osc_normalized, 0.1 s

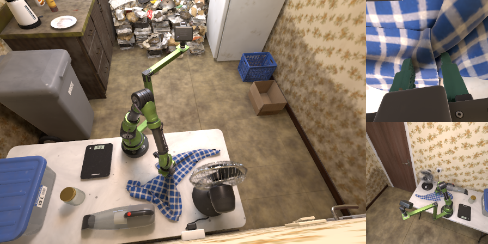R 292 -10 787, 0 4 -100, 7 -100 -4, 39. Camera 534 -223 1819, -32 44 -84, 78 62 3

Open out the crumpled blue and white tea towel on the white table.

[0.001, 0.001, -0.005, 0.000, 0.000, 0.000, 0.18]
